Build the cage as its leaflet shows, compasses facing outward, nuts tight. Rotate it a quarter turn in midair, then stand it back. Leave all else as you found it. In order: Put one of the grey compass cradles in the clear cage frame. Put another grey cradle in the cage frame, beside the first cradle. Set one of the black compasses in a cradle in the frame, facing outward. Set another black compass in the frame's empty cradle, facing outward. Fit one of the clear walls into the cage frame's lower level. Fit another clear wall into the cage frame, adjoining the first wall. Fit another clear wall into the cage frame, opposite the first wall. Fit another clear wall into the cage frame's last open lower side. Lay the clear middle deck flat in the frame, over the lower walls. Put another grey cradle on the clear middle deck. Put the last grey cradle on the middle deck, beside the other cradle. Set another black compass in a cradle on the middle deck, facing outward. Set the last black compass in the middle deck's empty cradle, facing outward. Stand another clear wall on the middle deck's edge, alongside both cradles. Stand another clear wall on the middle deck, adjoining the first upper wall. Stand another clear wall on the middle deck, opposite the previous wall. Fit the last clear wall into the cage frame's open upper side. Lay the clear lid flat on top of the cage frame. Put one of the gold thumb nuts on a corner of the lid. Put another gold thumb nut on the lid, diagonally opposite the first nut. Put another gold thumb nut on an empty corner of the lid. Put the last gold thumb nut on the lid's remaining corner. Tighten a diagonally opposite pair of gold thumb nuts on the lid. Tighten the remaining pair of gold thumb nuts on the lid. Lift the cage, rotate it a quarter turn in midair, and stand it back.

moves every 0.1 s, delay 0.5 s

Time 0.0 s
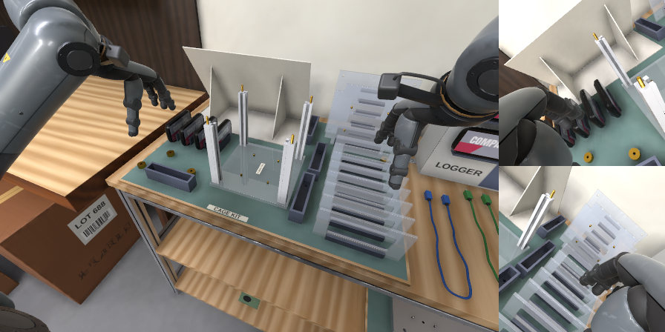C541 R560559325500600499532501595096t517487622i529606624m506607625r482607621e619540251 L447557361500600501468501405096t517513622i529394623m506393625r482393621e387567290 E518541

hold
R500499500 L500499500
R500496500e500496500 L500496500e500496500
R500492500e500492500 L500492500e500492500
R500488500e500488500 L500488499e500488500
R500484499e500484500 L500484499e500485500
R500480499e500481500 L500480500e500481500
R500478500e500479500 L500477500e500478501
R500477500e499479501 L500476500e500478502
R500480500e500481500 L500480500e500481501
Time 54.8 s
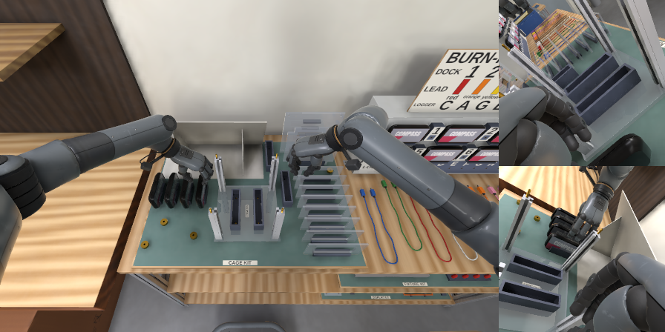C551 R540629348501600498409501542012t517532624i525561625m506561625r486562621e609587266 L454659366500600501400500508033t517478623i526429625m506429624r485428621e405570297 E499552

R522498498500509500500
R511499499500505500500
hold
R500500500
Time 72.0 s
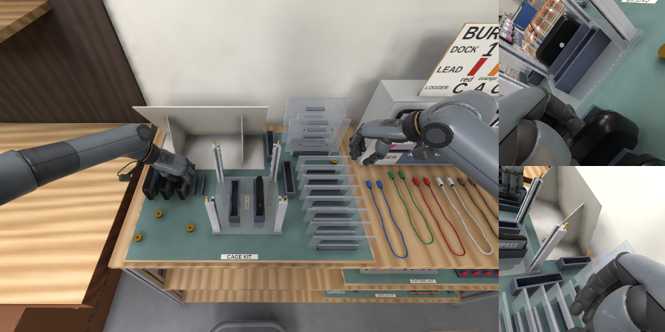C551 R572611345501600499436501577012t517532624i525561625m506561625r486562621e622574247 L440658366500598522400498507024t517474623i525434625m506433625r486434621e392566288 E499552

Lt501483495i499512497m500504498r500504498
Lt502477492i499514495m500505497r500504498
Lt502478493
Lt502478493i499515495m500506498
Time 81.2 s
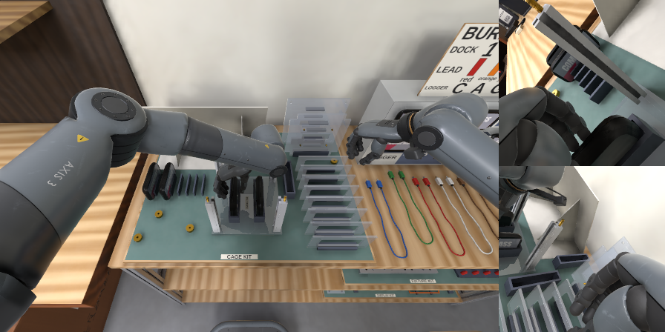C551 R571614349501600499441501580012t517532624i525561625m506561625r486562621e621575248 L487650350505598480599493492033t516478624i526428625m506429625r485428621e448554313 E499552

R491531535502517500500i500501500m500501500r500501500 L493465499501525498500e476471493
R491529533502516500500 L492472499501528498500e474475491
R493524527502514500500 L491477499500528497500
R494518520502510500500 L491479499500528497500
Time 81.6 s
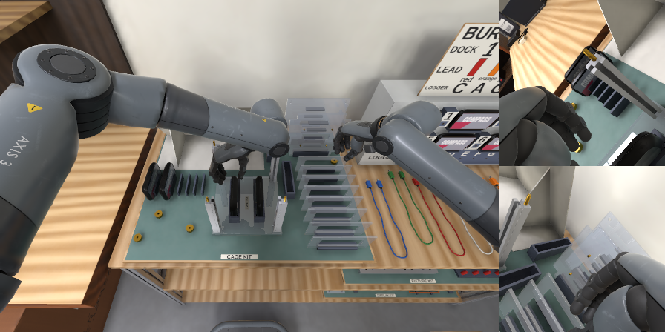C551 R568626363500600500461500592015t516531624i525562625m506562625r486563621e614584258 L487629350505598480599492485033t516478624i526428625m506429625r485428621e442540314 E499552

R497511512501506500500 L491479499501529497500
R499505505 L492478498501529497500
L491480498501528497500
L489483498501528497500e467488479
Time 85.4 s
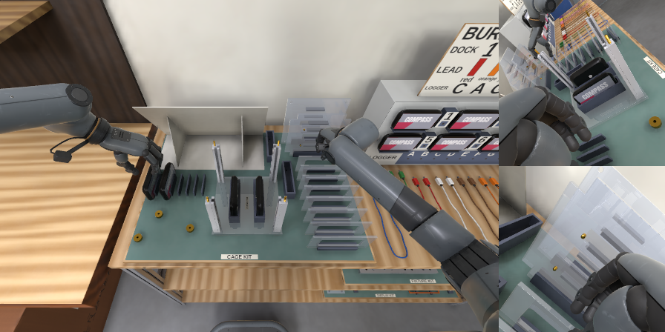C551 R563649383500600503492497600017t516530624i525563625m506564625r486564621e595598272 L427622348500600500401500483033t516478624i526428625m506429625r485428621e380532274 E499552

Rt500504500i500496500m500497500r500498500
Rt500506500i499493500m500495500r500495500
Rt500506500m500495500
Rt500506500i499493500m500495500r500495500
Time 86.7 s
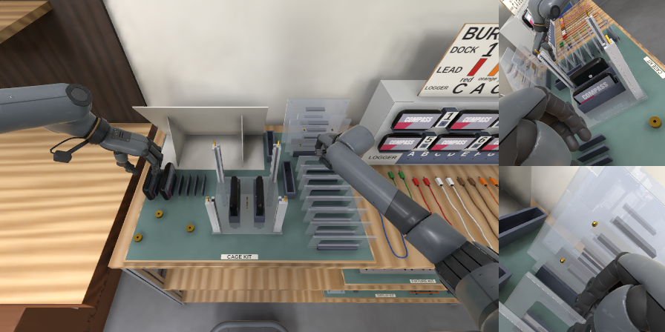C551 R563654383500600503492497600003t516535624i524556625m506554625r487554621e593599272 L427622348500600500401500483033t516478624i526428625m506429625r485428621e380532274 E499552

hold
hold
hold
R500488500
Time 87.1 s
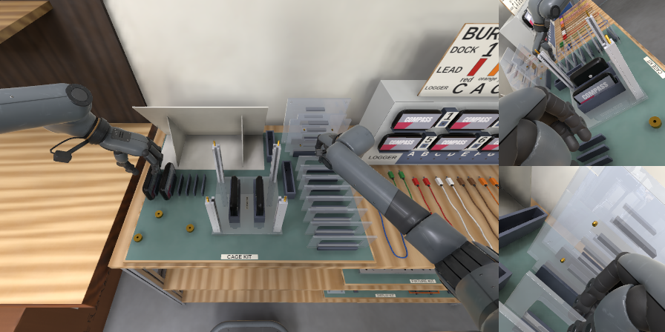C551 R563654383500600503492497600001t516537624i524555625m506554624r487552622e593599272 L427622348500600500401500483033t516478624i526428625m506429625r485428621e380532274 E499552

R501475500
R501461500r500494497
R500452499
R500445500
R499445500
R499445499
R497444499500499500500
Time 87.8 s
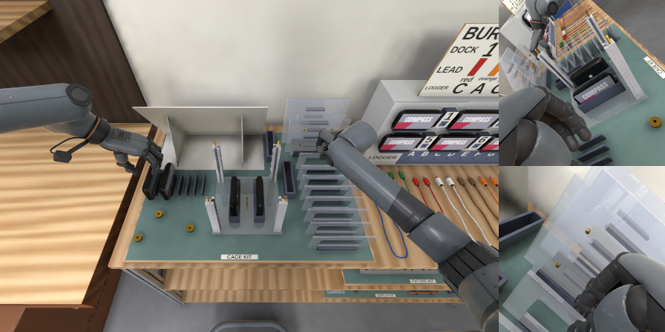C551 R564649383500600504492496600001t516538624i524555625m506554624r487552622e595598272 L427622348500600500401500483033t516478624i526428625m506429625r485428621e380532274 E499552

R488448495499494500500
R478454490499488500500t502522492m500497499r500496498
R466466485500482500500
R457480481500478500500
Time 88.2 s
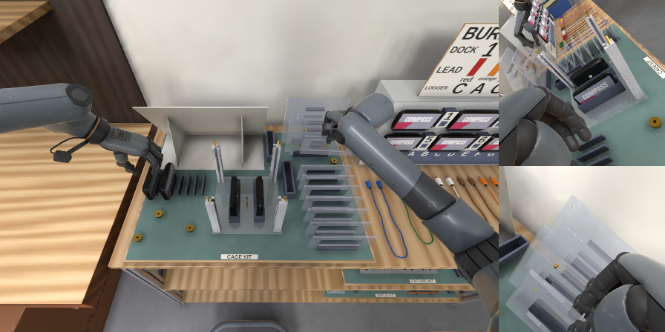C551 R563627383500600504492496600001t517538624i524555625m506554624r487551621e599593274 L427622348500600500401500483033t516478624i526428625m506429625r485428621e380532274 E499552

R452489480500476500500
R450494479499475500500
R451497479499475500500
R451498479500475500500
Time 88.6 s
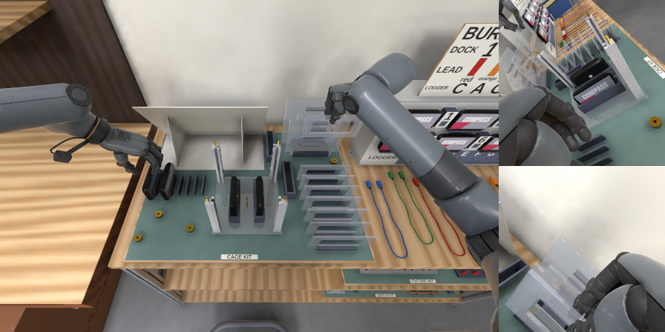C551 R558605381500600503483497598001t517538624i524555625m506554624r487551621e601586279 L427622348500600500401500483033t516478624i526428625m506429625r485428621e380532274 E499552

R451498478500475501500
R450497478500475501500
R451497479500475500500
R450497479499475500500
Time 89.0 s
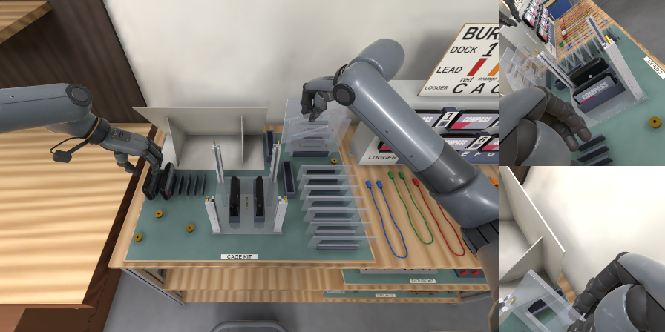C551 R538599372499600503450497587001t516538624i524555625m506554624r487551621e599585282 L427622348500600500401500483033t516478624i526428625m506429625r485428621e380532274 E499552

R450497479499475500500
R451497479500475501500
R452498479500476501500
R452499478500476500500
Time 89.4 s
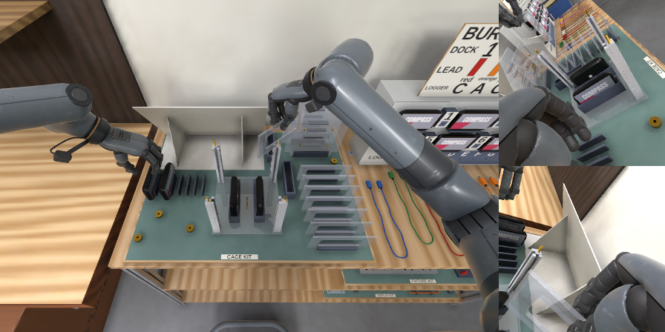C551 R517598363498600502422497562001t516538624i524555625m506554624r487551621e593585288 L427622348500600500401500483033t516478624i526428625m506429625r485428621e380532274 E499552

R456502481500478500500
R462507484500481501500
R478514490500489501500
R492518496500496500500
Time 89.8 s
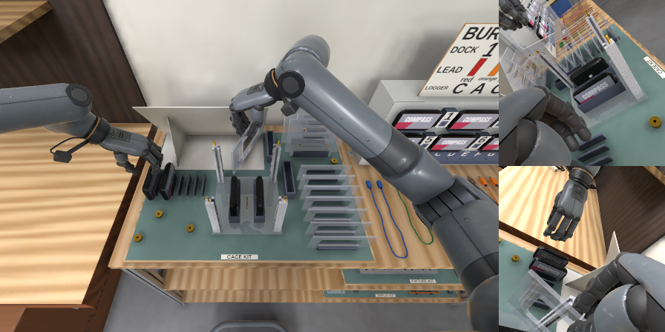C551 R496597354498600501404498528001t516538624i524555625m506554624r487551621e583583296 L427622348500600500401500483033t516478624i526428625m506429625r485428621e380532274 E499552

R500512499500499500500
hold
hold
hold
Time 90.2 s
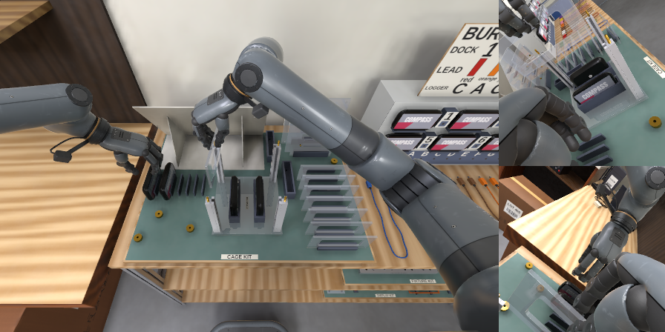C551 R476598346498600500400498495001t516538624i524555625m506554624r487551621e570581303 L427622348500600500401500483033t516478624i526428625m506429625r485428621e380532274 E499552

R499504499500498500500m500498499r500495497
R500507499500496499500
R501505499500497499500
hold
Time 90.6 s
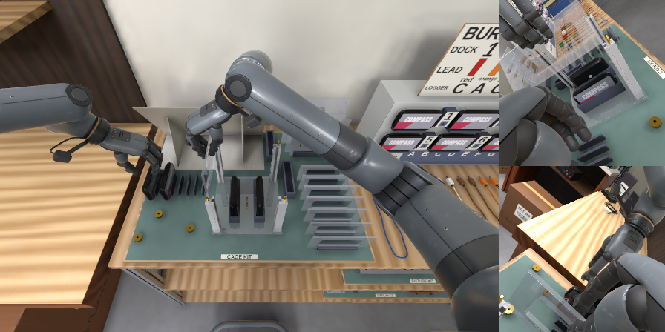C551 R474603345498600500400498491001t516538624i524555625m506554624r487551621e568583302 L427622348500600500401500483033t516478624i526428625m506429625r485428621e380532274 E499552

hold
hold
R499502500499499500500
R499504500
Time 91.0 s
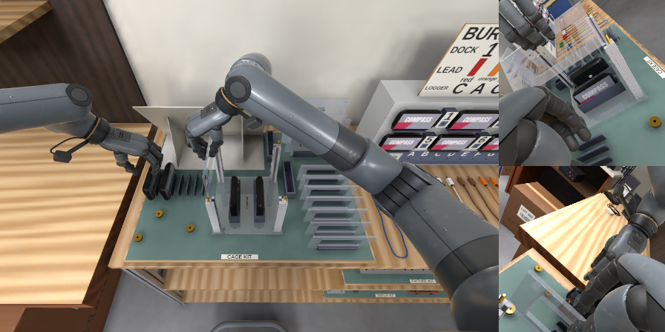C551 R474605345498600500401498488001t516538624i524555625m506554624r487551621e568583302 L427622348500600500401500483033t516478624i526428625m506429625r485428621e380532274 E499552

R500506500499500499500
R501507500
R500504500500500500500
hold
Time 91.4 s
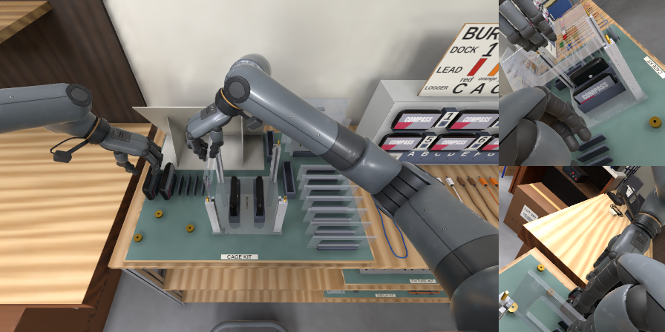C551 R474605345499600499401498487001t516538624i524555625m506554624r487551621e568583302 L427622348500600500401500483033t516478624i526428625m506429625r485428621e380532274 E499552

hold
hold
R501511500
R501523500
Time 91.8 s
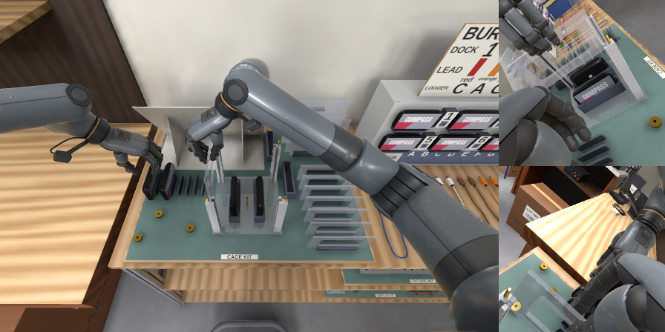C551 R474608345499600498401499487001t516538624i524555625m506554624r487551621e567583302 L427622348500600500401500483033t516478624i526428625m506429625r485428621e380532274 E499552

R501531499
R500533500
R500535500
R500535500
R500536499
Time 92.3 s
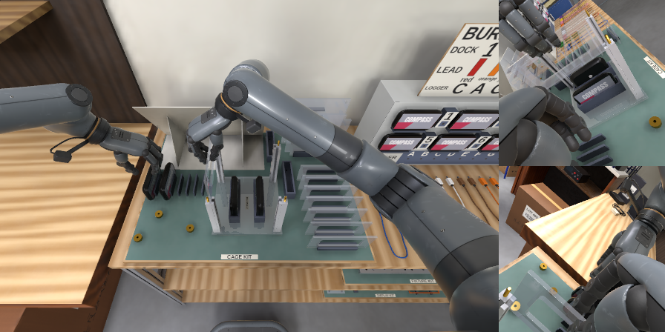C551 R474610345499600498401499487001t516538624i524555625m506554624r487551621e567584301 L427622348500600500401500483033t516478624i526428625m506429625r485428621e380532274 E499552

R500535499
R501536500
R501534500
R500529499
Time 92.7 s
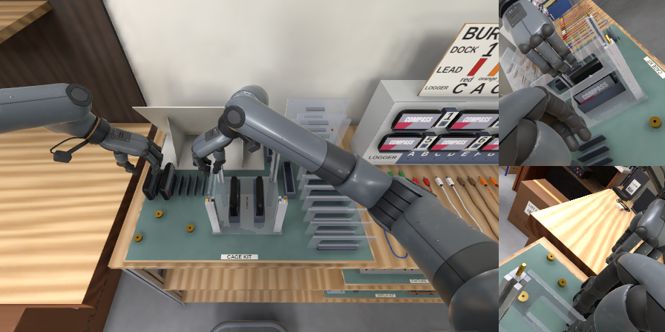C551 R474624345499600498401499487001t516538624i524555625m506554624r487551621e567589298 L427622348500600500401500483033t516478624i526428625m506429625r485428621e380532274 E499552

R500522500
R500515500
R500511499
R500506500
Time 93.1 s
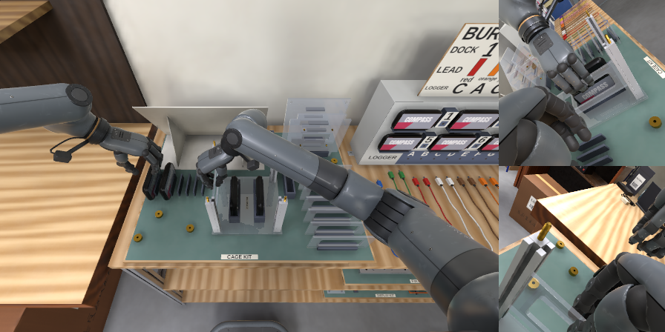C551 R474640345499600498401499487001t516538624i524555625m506554624r487551621e566593295 L427622348500600500401500483033t516478624i526428625m506429625r485428621e380532274 E499552

hold
hold
hold
Rt500511497i499493498m500499500r500498499
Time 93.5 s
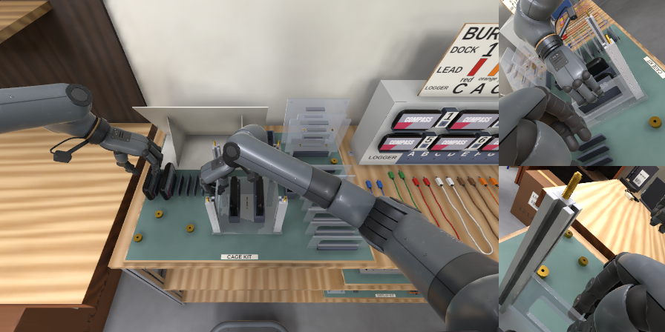C551 R474650345499600498401499487001t516538624i524555625m506554624r487551621e564596293 L427622348500600500401500483033t516478624i526428625m506429625r485428621e380532274 E499552

Rt499500500i500499500m500499500r500499500
Rt500499500i500501500m500501500r500501500
R501501500t500499500i500501500m500502500r500502500
Rt500499500i500502500m500503500r500503500
Rt500498500i500503500m500503500r500503500
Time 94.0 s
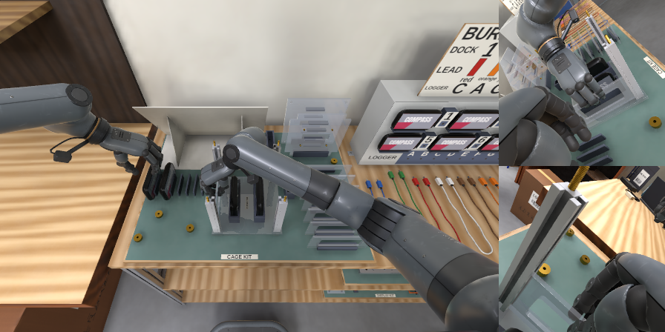C551 R474652345499600498401499487002t516537624i524556626m506555624r487551621e563596293 L427622348500600500401500483033t516478624i526428625m506429625r485428621e380532274 E499552

Rt500492499i501511500m500508500r499508500
Rt501494499i501507499r499508500
Ri500503499r499508500
hold
Rt500501500
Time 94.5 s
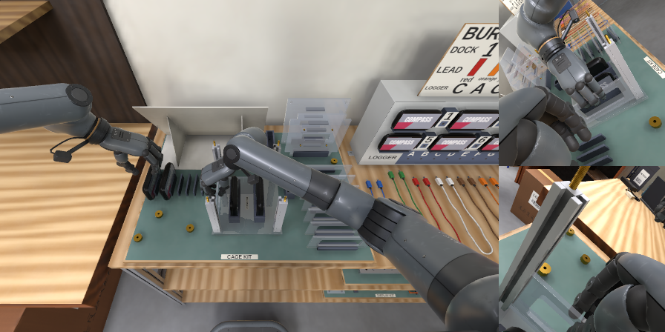C551 R474652345499600498401499487006t516535625i524558626m506557624r487554621e563596293 L427622348500600500401500483033t516478624i526428625m506429625r485428621e380532274 E499552

hold
hold
hold
hold
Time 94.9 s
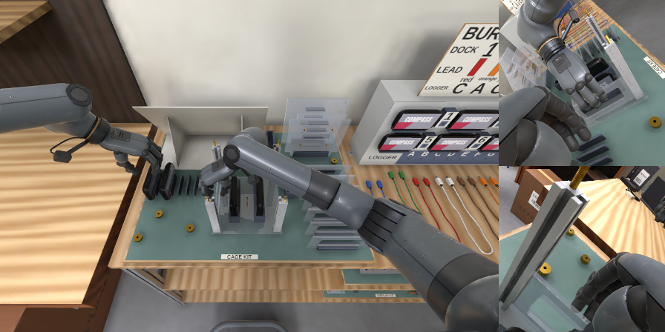C551 R474652345499600498401499487019t517529624i525565625m506564624r486563621e563596293 L427622348500600500401500483033t516478624i526428625m506429625r485428621e380532274 E499552

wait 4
R500501500e500496500 L500501500e501496502
Re498492499 Le502493504
Re497489498 Le502491505
Re496487497 Le502491505
Re495486497 Le502490506
Re495485497 Le502489506
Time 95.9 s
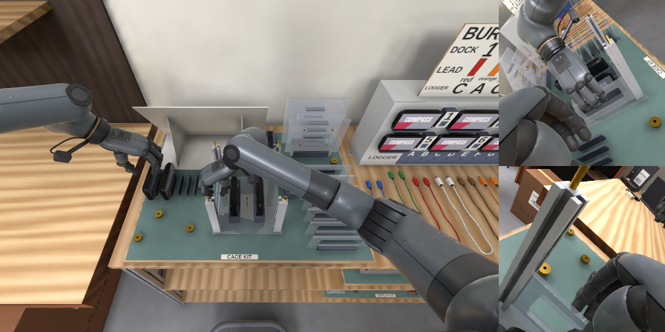C551 R474652345499600498401499487018t517530624i525565625m506564624r486564621e563596293 L427622348500600500401500483033t516478624i526428625m506429625r485428621e380532274 E499552

Re495486498 L500500499e502490505
R500499500e495487498 Le501492504
Re496490498 Le501494503
L501499500
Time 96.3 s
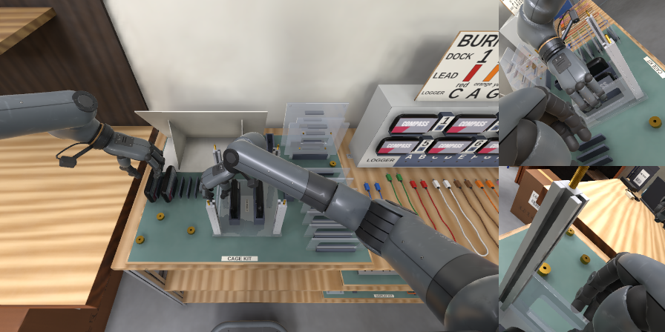C551 R474657345499600498401499487018t517530624i525564625m506564624r486564621e562597292 L427628348500600500401500483033t516478624i526428625m506429625r485428621e381534276 E499552

hold
L500499500
hold
hold
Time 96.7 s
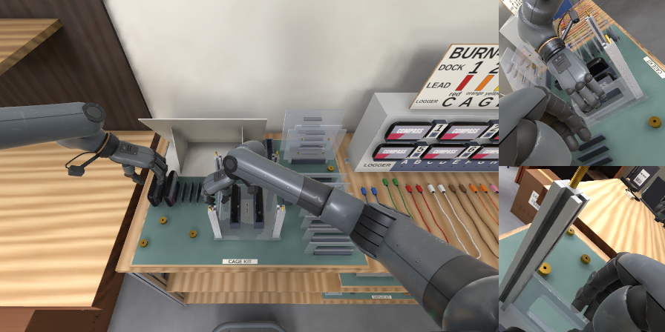C551 R474664345499600498401499487018t517530624i525564625m506564624r486564621e560598291 L427635348500600500401500483033t516478624i526428625m506429625r485428621e382537278 E499552

R500488500
R500475500
R500462500
R501454500
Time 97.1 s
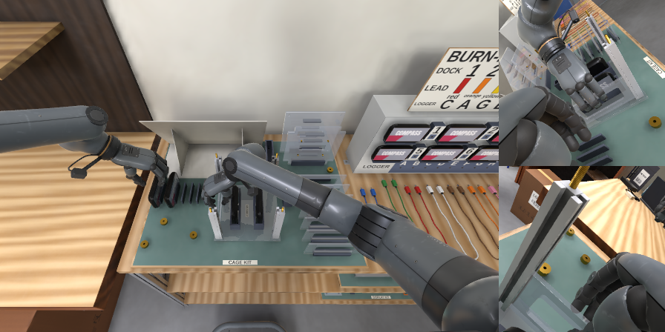C551 R474666345499600498401499487018t517530624i525564625m506564624r486564621e559599291 L427636348500600500401500483033t516478624i526428625m506429625r485428621e382538279 E499552

R503449501500502500500
R507448502500504500500
R519454505500509500500
R531463510500516500500
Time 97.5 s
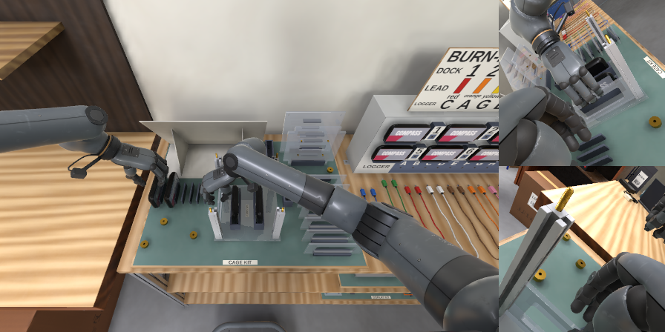C551 R474659345499600498401499487018t517530624i525564625m506564624r486564621e561598291 L427636348500600500401500483033t516478624i526428625m506429625r485428621e382538279 E499552

R542477513499522500500
R549489515499525500500
R552496516500526500500
R552498516500526500500
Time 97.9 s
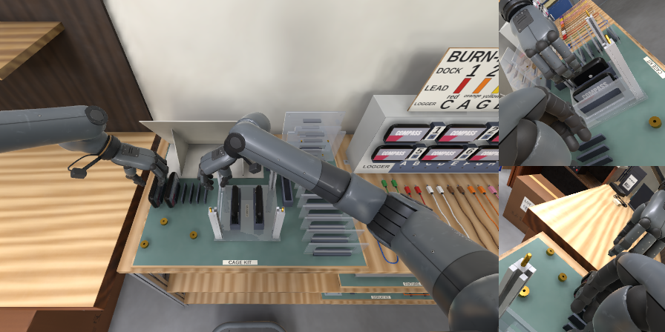C551 R477637345499600499400499491018t517530624i525564625m506564624r486564621e567594294 L427636348500600500401500483033t516478624i526428625m506429625r485428621e382538279 E499552

R552500516500527499500
R551500516501527499500
R551499516501527500500
R551499516500527500500
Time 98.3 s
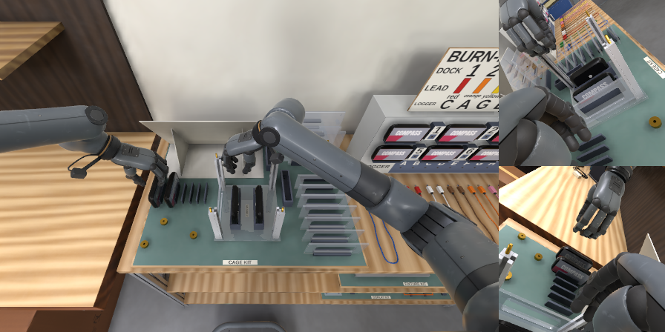C551 R495628351498600500403499525018t517530624i525564625m506564624r486564621e581594288 L427636349500600500401500483033t516478624i526428625m506429625r485428621e382538279 E499552

R551500516500527500500
R552500516501527499500
R551500516501526499500
R551501516500526500500
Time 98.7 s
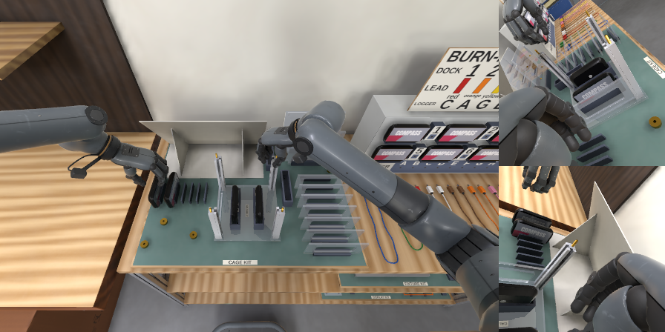C551 R518627358499600501421498562018t517530624i525564625m506564624r486564621e593595278 L427636348500600500401500483033t516478624i526428625m506429625r485428621e382538279 E499552

R547509515500525500500
R542519514500523499500
R531531510500517499500
R519542506500510499500
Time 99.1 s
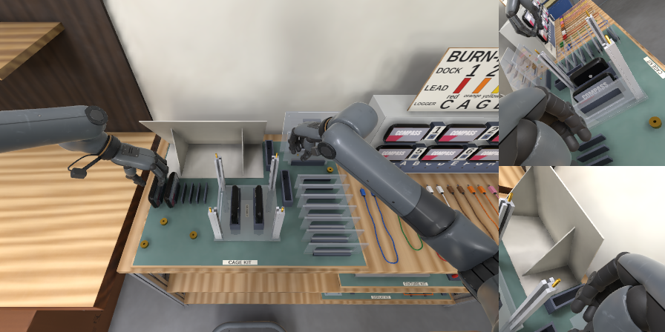C551 R540627365499600502452498588018t517530624i525564625m506564624r486564621e599596269 L427636348500600500401500483033t516478624i526428625m506429625r485428621e382538279 E499552

R508547503
R501546500
R499538499501500500500
R499526499
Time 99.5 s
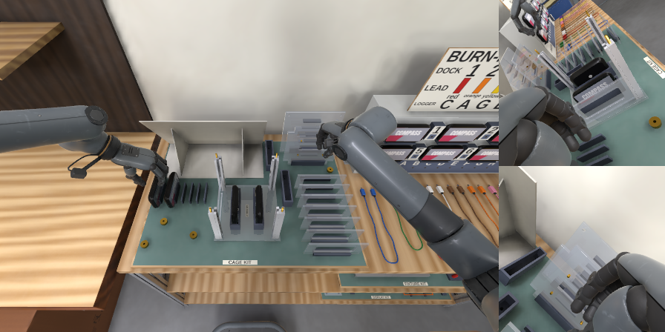C551 R560632371500600503486497599018t517530624i525564625m506564624r486564621e600598265 L427636349500600500401500483033t516478624i526428625m506429625r485428621e382538279 E499552

R499513500
hold
hold
hold
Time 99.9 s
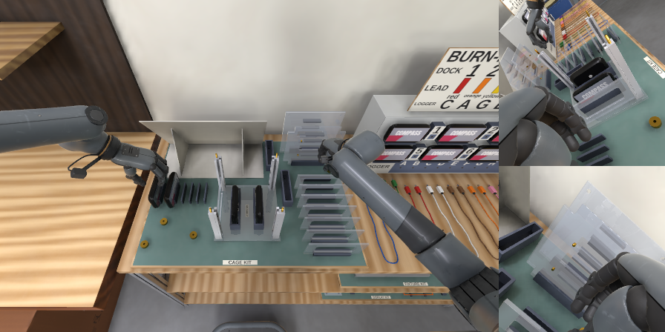C551 R564652372500600502492498600018t517530624i525564625m506564624r486564621e596602262 L427636348500600500401500483033t516478624i526428625m506429625r485428621e382538279 E499552

R500507500
R499515500
R499519500
R500520500
R500518500e496500500
